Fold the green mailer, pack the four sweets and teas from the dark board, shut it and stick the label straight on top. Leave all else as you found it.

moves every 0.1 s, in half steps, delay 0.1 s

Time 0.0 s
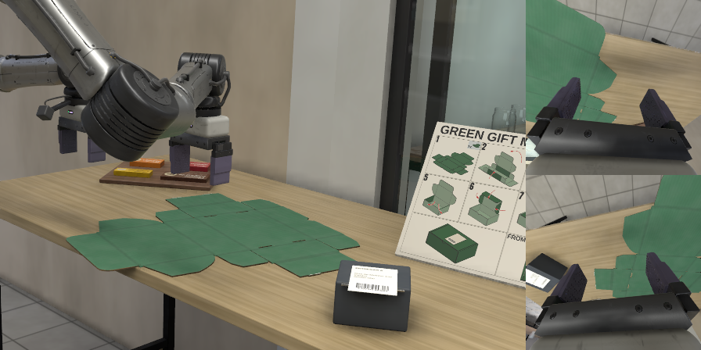C514 R478587587500600500428500569094e460545507 L411595653500600500428500569094e337554688

hold
B504500498
B514500491
B528500483
B541501475
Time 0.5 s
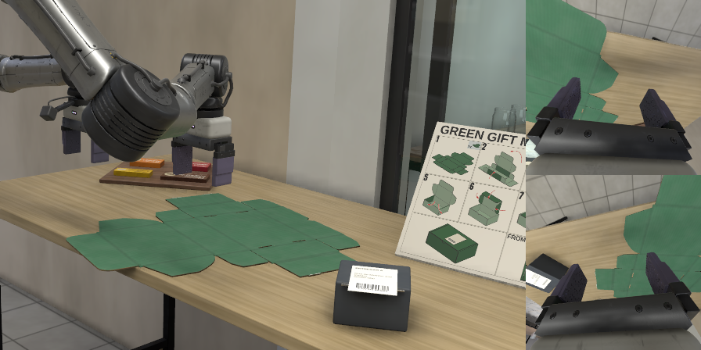C514 R480587587500600500429500570094e461545507 L414595654500600500429500570094e340554689

B550502469
B557503465
B561504463
B560506463
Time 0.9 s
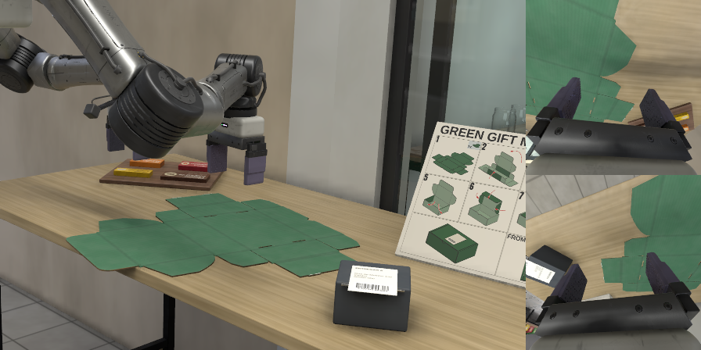C514 R496587591500600500436500577094e468545513 L437595665500600500436500577094e364554705

B555508466
B548508470
B538507476
B526505483
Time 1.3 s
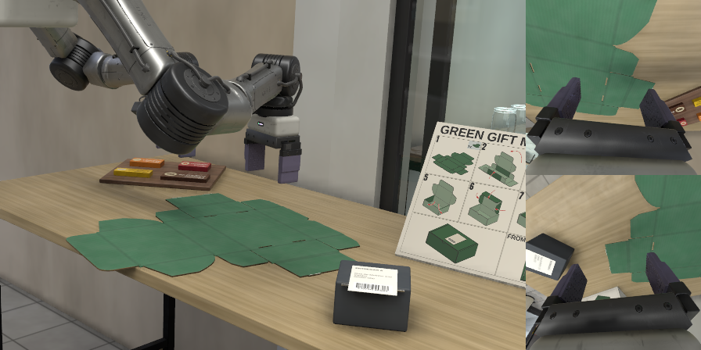C514 R511587596500600500444500583094e476545521 L460595676500600500444500583094e392554723

B512502492
hold
hold
hold
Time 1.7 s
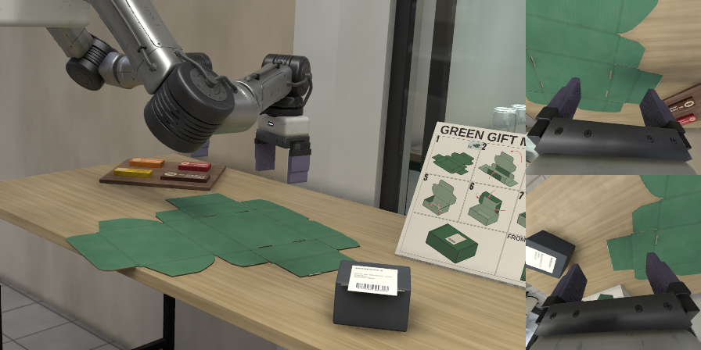C514 R514587596500600500446500584094e478545523 L465595677500600500446500584094e401554728

hold
hold
hold
R490508508500496500460 L488506488500508500460
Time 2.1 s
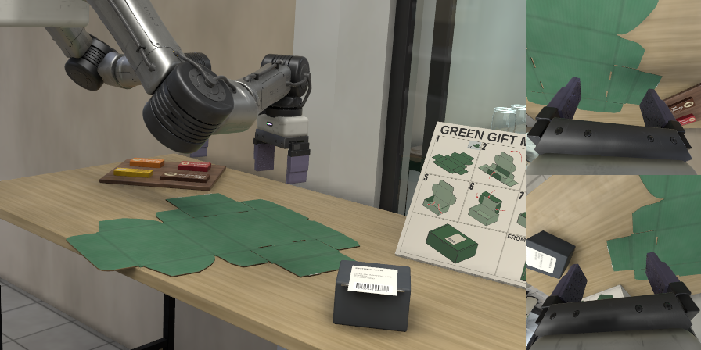C514 R514587596500600500446500584094e478545523 L465595677500600500446500584094e401554728

R477516516500492500460 L474512475500518500460
R465526524500490500460 L458520461497528501460
R458530529500488500500 L449524453497534501500
R455532532500486500500 L447524447498538499500
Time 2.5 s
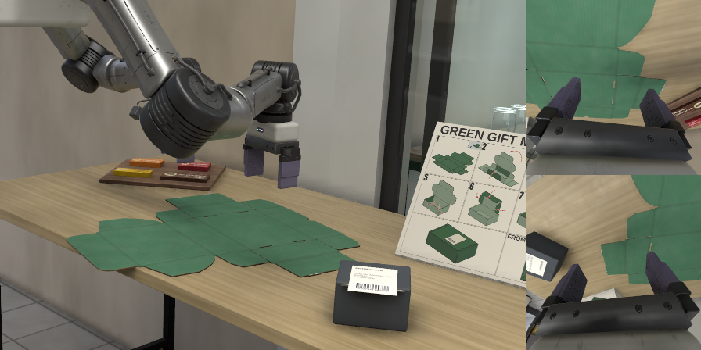C514 R510590600500600500442500581094e477548525 L459597672500600499457501590094e399555727

R454532534500486500460 L447524447497538501460
R455532532500486500460 L447526447497538501460
R455532532500486500460 L447526447497538501460e496510489
R455534532500486500460 L446524449499536502460e499508488
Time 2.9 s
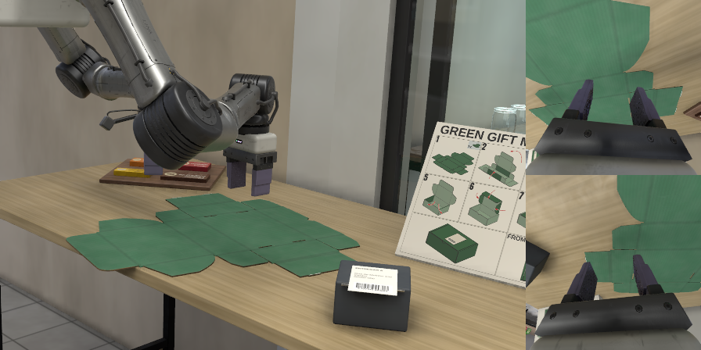C514 R499598608500600500432500574054e474553530 L446604659499600498488502599055e396558725

R456534533500486500460 L446524449497536501460
R456532533502486501460 L447524447498538499460
R455532532502486501500 L447524447497538501500
R455532532500486500500 L447524447497538501500
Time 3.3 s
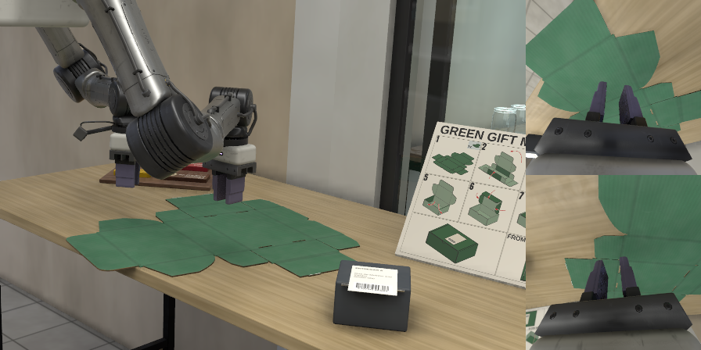C514 R490605614500600500426500567022e471559535 L436608649498600497513503599023e395561721

R455532532500486500500 L446524449497538501500
R455532532500486500500 L446524449497536501500e507512475
R455532532500486500500 L447526447498536499500
R456532533500486500500 L447524447498538499500
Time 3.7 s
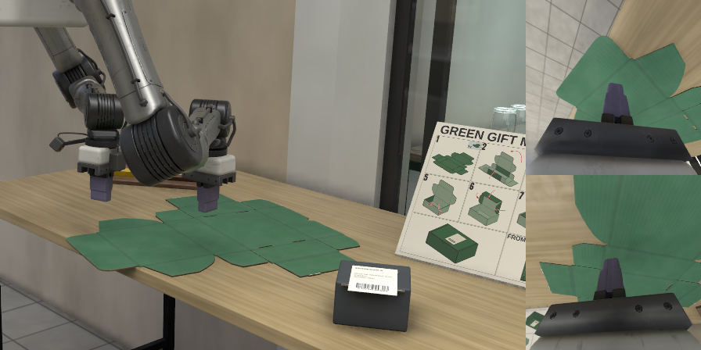C514 R480612621500600500419500559000e467564541 L424614638497600496540505591000e396564716

R455534530500486500500 L448524450499538502500
R458540529500486500500 L451528453499538502500
R464544525500484500500 L456534458497536501500
R476552518500484500500 L468546470497536501500
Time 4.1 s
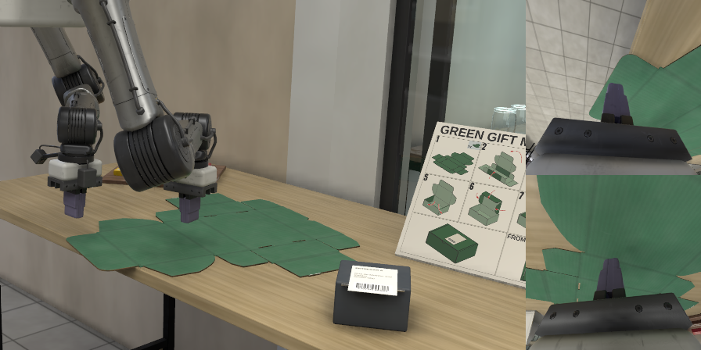C514 R471620628500600500413500550000e463568547 L413620627496600497565505576000e397567708

R489556510500486500500 L482556481497536501500e518500480
R497548503502490501500 L494552493497528501500
R500532500502492501500 L500538500498520499500
R498516499 L499520502500510500500
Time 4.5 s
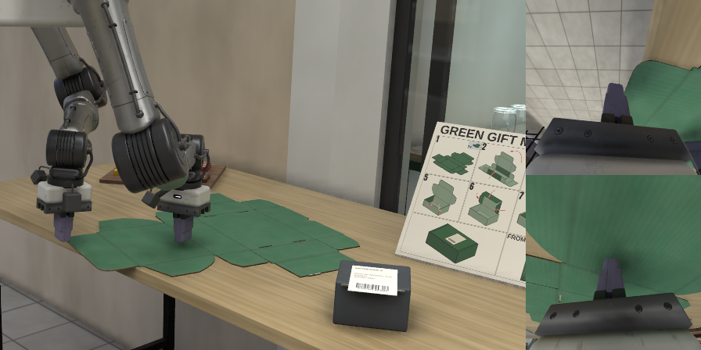C514 R467632631500600500408500540000e461570551 L408632623494600496583507556000e399567704

hold
hold
hold
R503508499 L500512500
R503516499 L500522500
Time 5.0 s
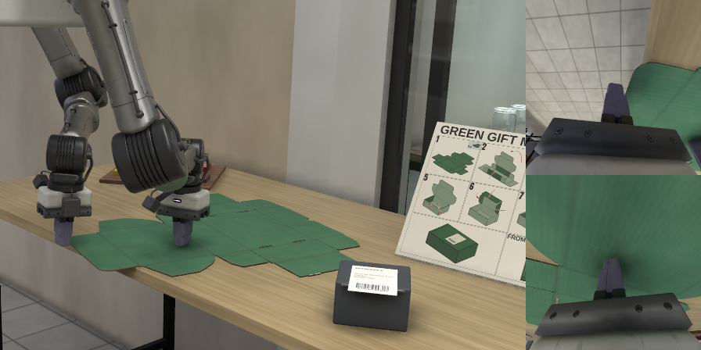C514 R467633631500600500408500539000e461570551 L408633623494600497584507553000e400567703

R500516500 L507518503
R500514500 L514506508
L515500511
L511498509
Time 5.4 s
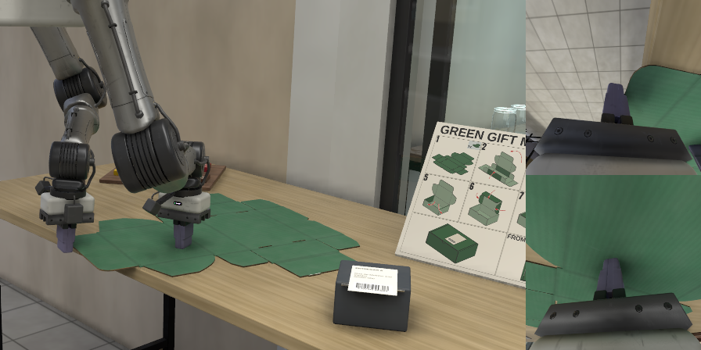C514 R468635631500600500408500539000e461570552 L409636623494600496584507553000e400568703

L506494505
L506488505
L508482506
L510474507
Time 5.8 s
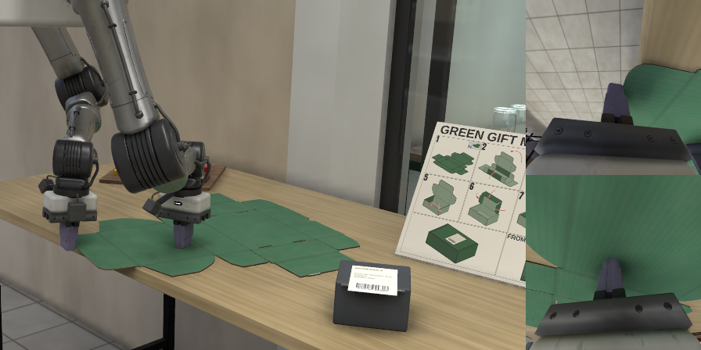C514 R468635631500600500408500539000e461570552 L410635624493600496584508553000e400567704

L513466510
L517462512501500498500
L522460514502500495500e521484516
L528458515504500491500
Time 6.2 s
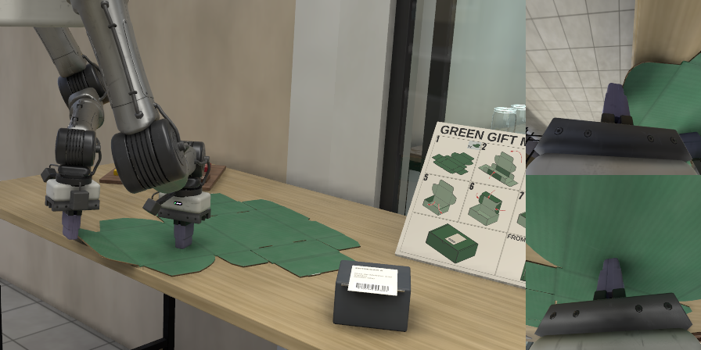C514 R468634631500600500408500539000e461570552 L411630625493600496584508553000e402566706

L537458521504500491500
L543462526504498491500
L550474530
L553490533
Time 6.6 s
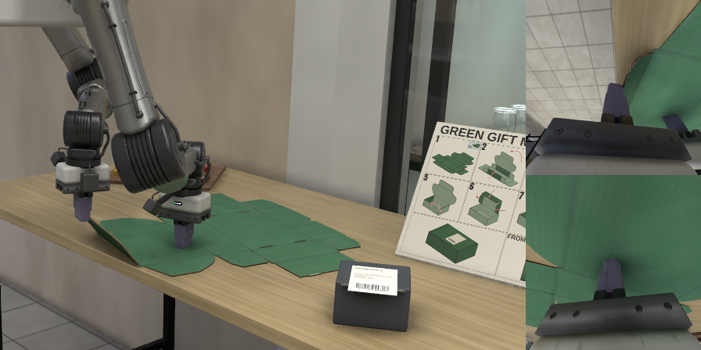C514 R468635631500600500408500539000e461570552 L418621629498600499585502553000e406562710

L555502534
L544506529503500499500
L511494509
L482476492
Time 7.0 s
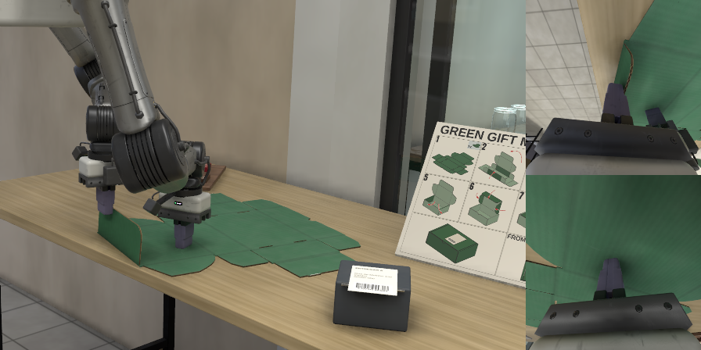C514 R468635631500600500408500539000e461570552 L427619634500600499585501553000e410558714

L477458487
L486454492e511492501
L495470498e510492502
Le504498502
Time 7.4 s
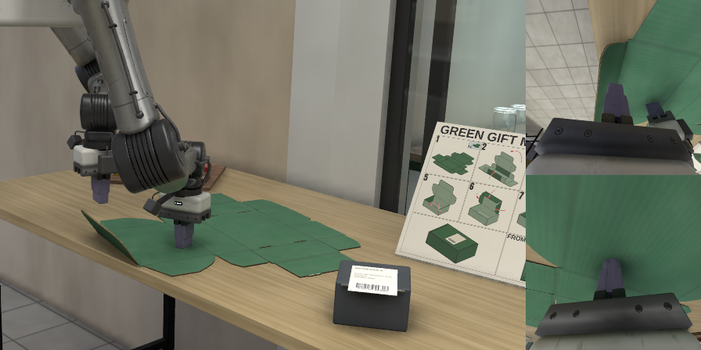C514 R468635631500600500408500539000e461570552 L425613633500600500585500553000e410558713

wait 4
L498500499
hold
hold
L497500501
hold
hold
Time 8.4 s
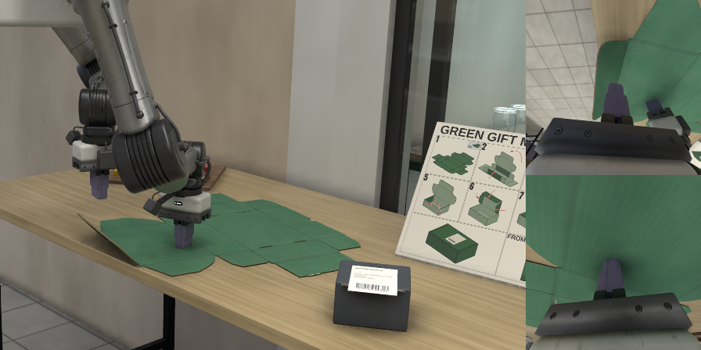C514 R468635631500600500408500539000e461570552 L424611633500600500585500553000e411557713

R499494497 L498504519501484498500
R498476495 L497508536503470499500
R501464487499504497500 L495510544504464500500
R507464475499508497500 L498510543504464500500
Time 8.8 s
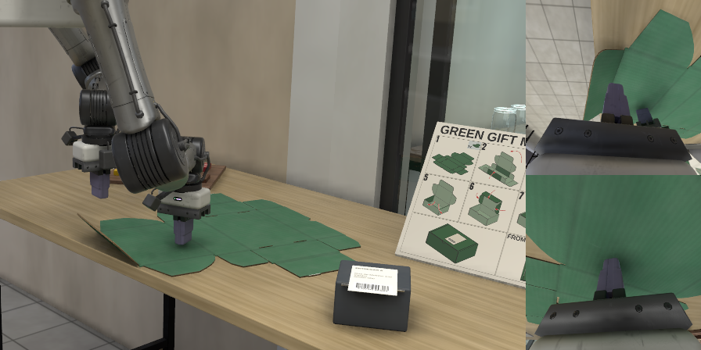C514 R467631630500600500408500539000e461570551 L424612638500600502576499565000e407558716

R508474462498512499500 L498510543503464499500
R509484456496514498500 L498510543503464499500
R511488457497516497500 L496510542503464499500
R512492455497516497500 L498510543504464500500e470496523
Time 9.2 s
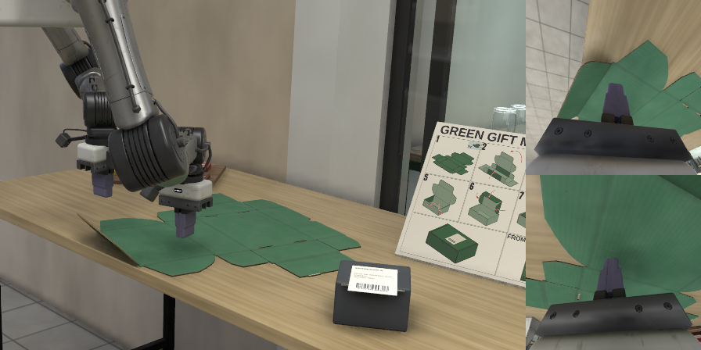C514 R469626622502600498412502548000e461567544 L423614648500600504555497583000e399559722

R511494452497516497500 L498510543504464500500
R510492454499516497500 L500510544503464497500
R510492454499516497500 L496510542503466499500
R510494454497516497500 L496510542504466500500
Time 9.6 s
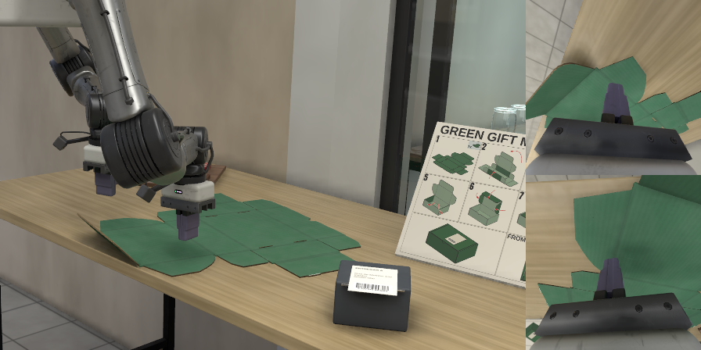C514 R472624612504600497419505558000e460563535 L423616657499600506530494595000e391558727

R513494453497514497500 L498510543504464500500
R513492453497514497500 L498510543504464500500
R511492452496516498500 L498512543503464497500
R510494454496516498500 L497514540503464497500
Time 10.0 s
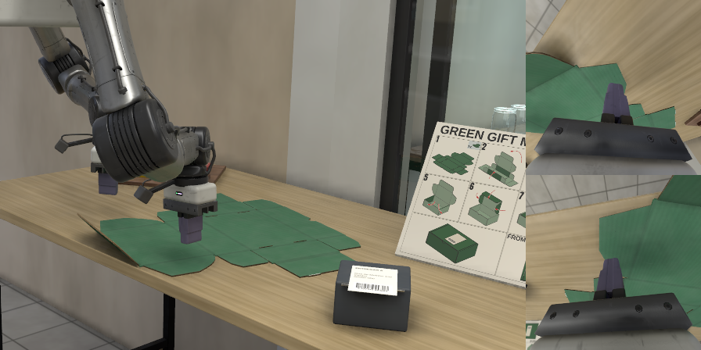C514 R474622603505600494425508566000e459559526 L423618665497600509507492599000e383557731

R509498456497516497500 L497516536504464500500e476498509
R509504460499516497500 L497518530504466500500e482500505
R509512467499516497500 L498524523503466499500
R506522477497516497500 L499530517503464499500
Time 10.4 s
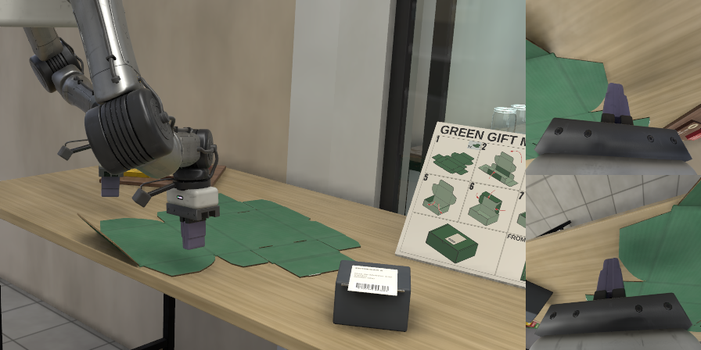C514 R476622592506599492435510575000e458554519 L422622674496599511477489597000e377557733

R501534487497516497500 L498536510504464500500
R502540495497516497500 L498538504504466500500
R501536498496512498500 L500532500503474499500
R500526500498508499500 L500524500501482498500
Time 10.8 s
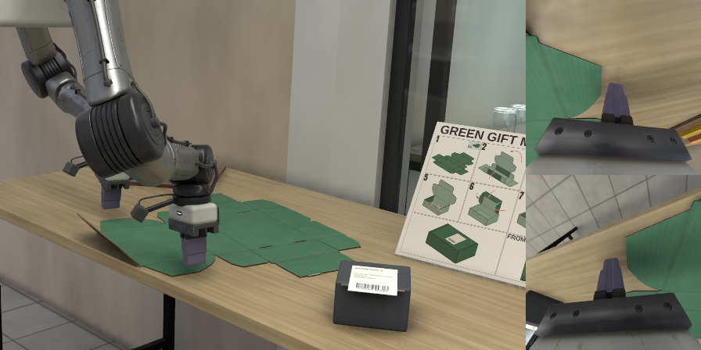C514 R477629590507599489444513582000e455556520 L422629676493599512455486588000e373560730

L500512500501490498500
hold
R501500498
hold
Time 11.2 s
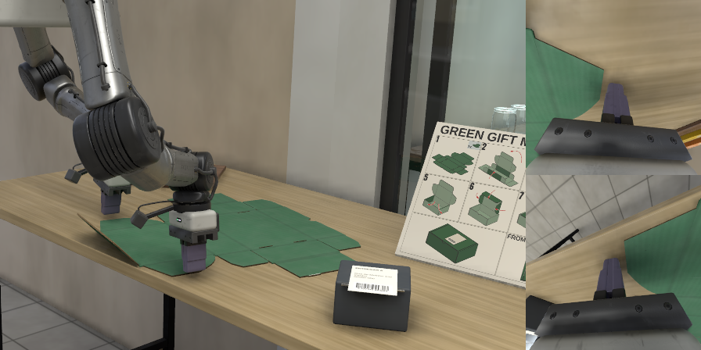C514 R477632590507599488447514584000e454557521 L422632676493599512447486584000e372562728

hold
hold
R497512501500502500500 L505514504
R497524503 L508524506500502500500
R491518509 L509518495
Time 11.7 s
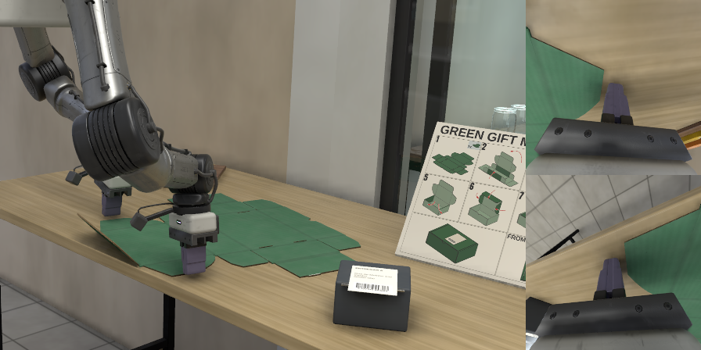C514 R477634589507599488448514584000e453558521 L422634676493599512447486584000e372562728

R491504516 L510506487
R491502516 L510502483
R493502510 L508502486e513502495
R495498506 L507498490
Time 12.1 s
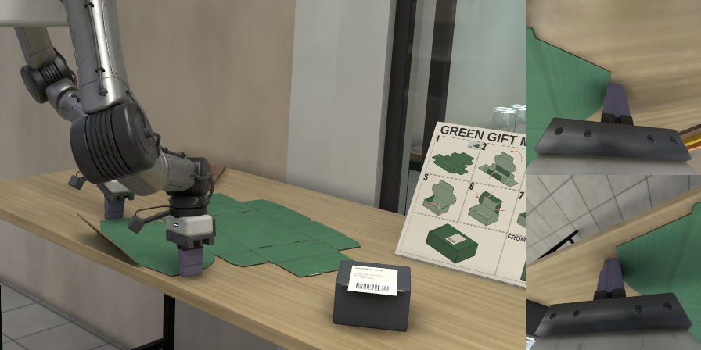C514 R475635592508599488448514584000e452560524 L424635675492599512448486584000e374563726

R495494506 L506494492
R495482506e508496497 L506482492
R493470510502500501500e509494495 L507468490
R491462516 L511460485
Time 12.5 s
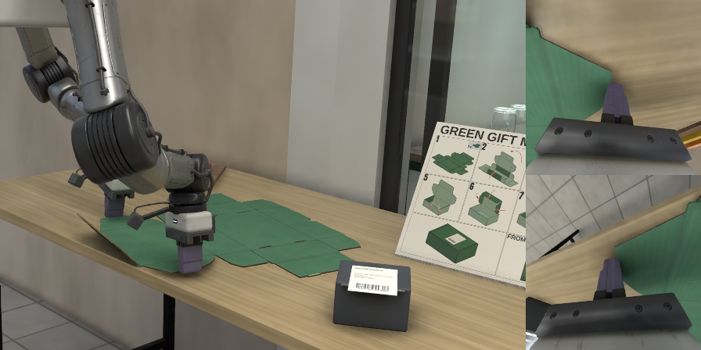C514 R475633592508599487448515584000e453559523 L424633674492599513448485584000e375563726

R489464519 L513462482
R499496502508500506500 L503494499492500494500
R510532483516500509500 L491530516484500491500
R507542484517500510500 L489542515483500490500
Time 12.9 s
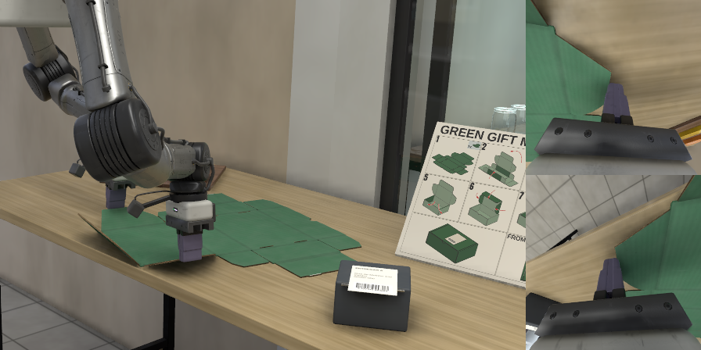C514 R475628593507599489448513584000e454558522 L425628674494599511448487584000e375562728

R503532493516500509500 L495534506484500491500
R498516504510500507500 L503518497490500493500
R496500509 L507500490
R492480512 L508480488
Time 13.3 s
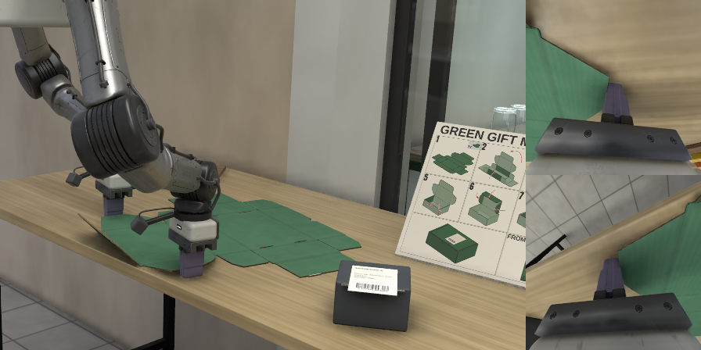C514 R475635592500600500447500585000e453556520 L424635675500600500448500585000e370561729

R492464514 L511464485
R486456522 L514456478e519498502
R481456531 L520454470e527502495
R475460541 L528458458e532508484
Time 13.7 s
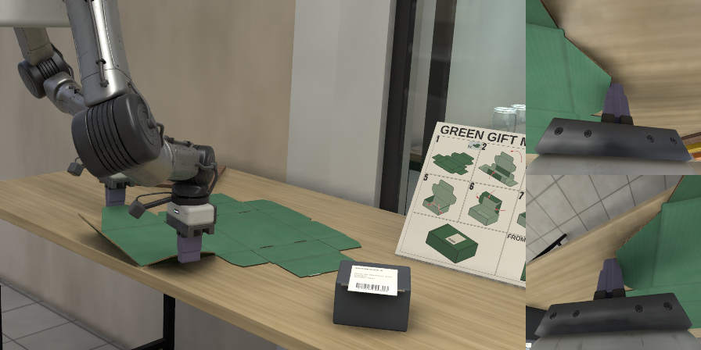C514 R473627594500600499448501585000e454556519 L426628672499600501448499585000e371561730

R469468548 L531466451e537514473
R467482553 L535482448e540518465
R466496550 L532496449e540520461
R466500550 L530500450
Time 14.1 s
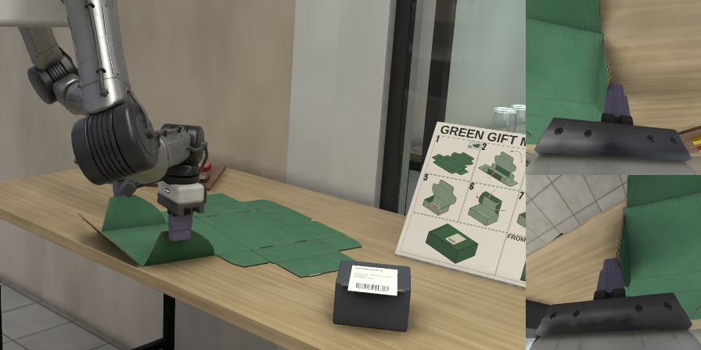C514 R467621604500600500448500585000e452560524 L432621662500600500448500585000e379563725

R467506549 L530506450
R470518546 L529518452
R474528543 L526528457
R477536536 L522536466
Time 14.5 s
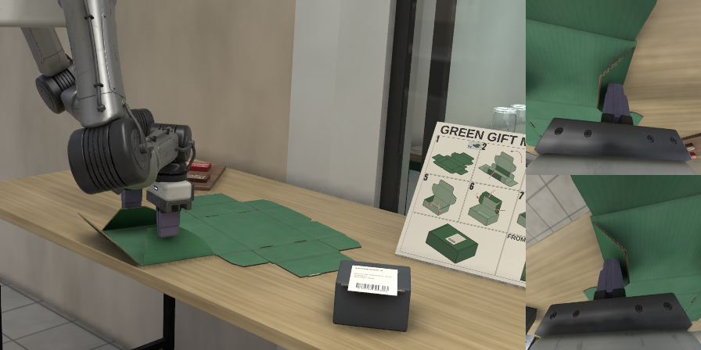C514 R461624614500600499448500585000e449567534 L438624652500600500448500585000e386567715

R483540527 L516540474
R491536516 L509534484
R495526506 L506526492
R497518503 L503518497e506500496
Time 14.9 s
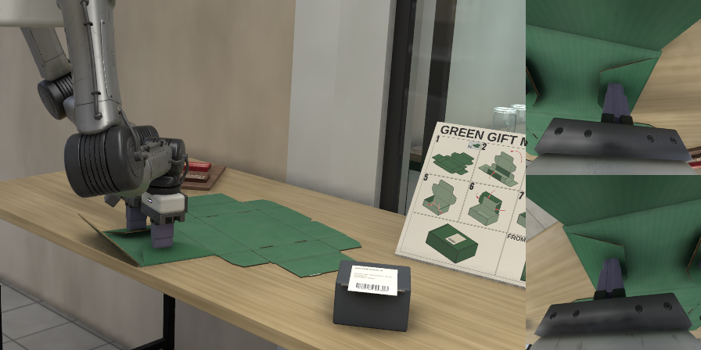C514 R458632620500600500448500585000e445570540 L441632647500600500448500585000e389569708

R497512501 L501512498
R497512501
hold
L501510498
hold
R501506498 L499504502
R512474479 L486474520
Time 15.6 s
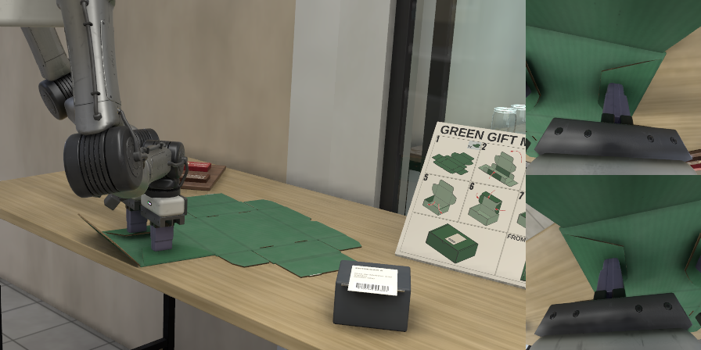C514 R458633620500600500447500585000e445571541 L441633647500600500448500585000e390569708

R525440459 L474440543
R538422451e538462445 L472422556
R550426453498500499500 L481426566502500501500
R574452463497500497500 L500452581504500502500e489464563
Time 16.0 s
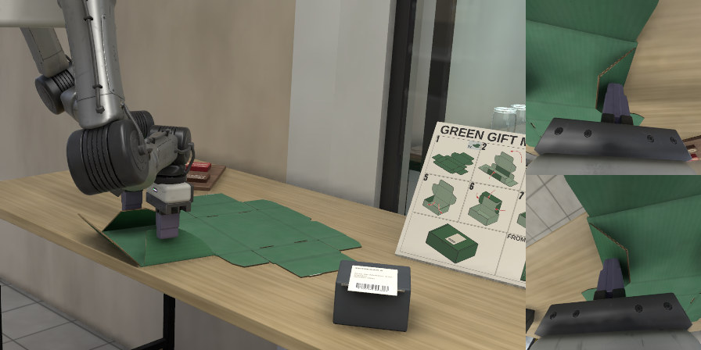C514 R461624614500600500447500585000e449566533 L438624652500600500448500585000e385567717

R592482476495500496500 L519482594505500504500e498464556
R602502487493500497500 L531502600506498505500e503466547
R604510493493500497500 L537512598506498505500
R604516493494500495500 L539514597507500503500
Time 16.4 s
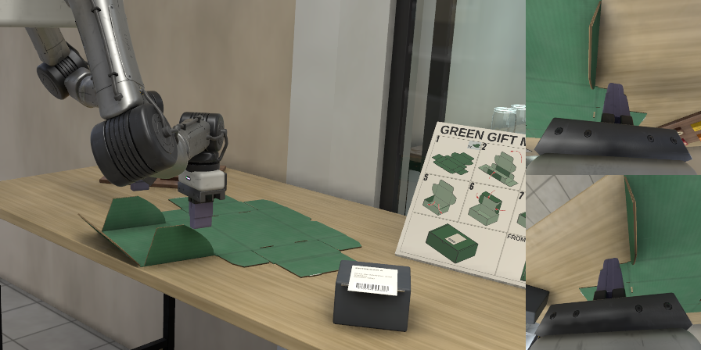C514 R481616607502600497447504585000e460561530 L440616673498600503447496585000e384559729

R600520493494500495500 L536520594507502503500
R587538493492500494500 L531538580508500506500
R568556496492500494500 L525556562508500506500
R535558496 L511558534505500502500
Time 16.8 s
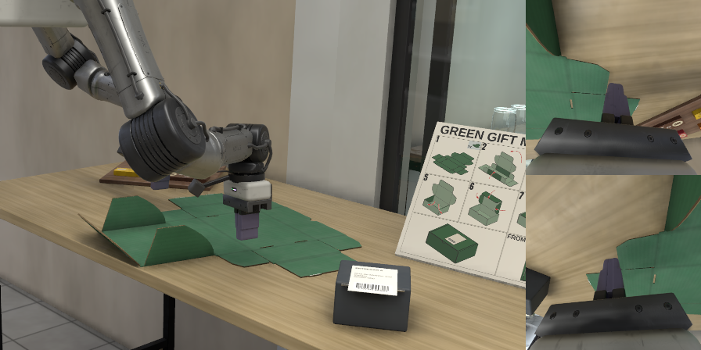C514 R502622605506599491448510585000e468560535 L448622693494599509448490585000e386554734

R510548498496500498500 L501548512504500502500
R496528498 L496528498
hold
hold
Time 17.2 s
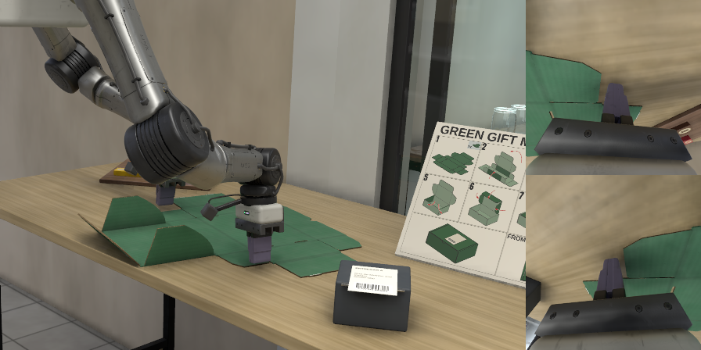C514 R507632605507599488448514584000e469562540 L450632698492599511448486584000e388556731

hold
L500500500
hold
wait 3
R501514498 L502514501e508500497
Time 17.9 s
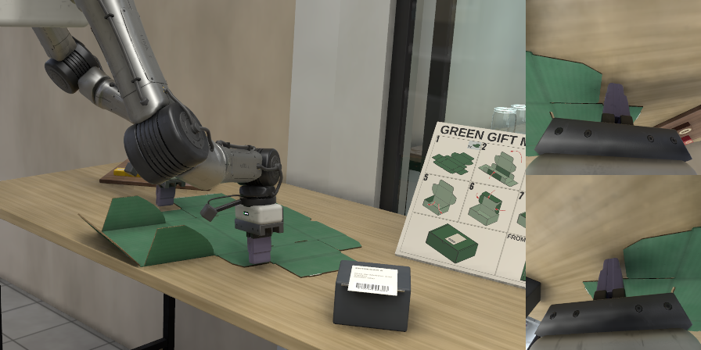C514 R507632605507599488448514584000e469562540 L450632697492599512448486584000e388556731

R503524499 L505524498
R498516508 L508518493
R493504515 L508506486
R491504516 L509502484
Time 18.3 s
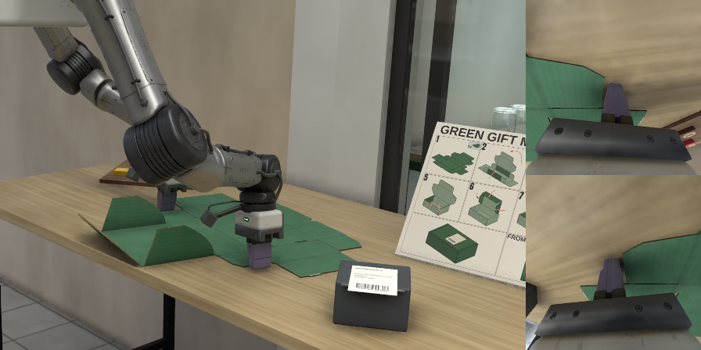C514 R507635605507599488448514584000e468563542 L451635697492599512448486584000e389557730

R492502512 L509502484
R493498510 L503498493
R493494510 L502494495
R496480509 L504480491
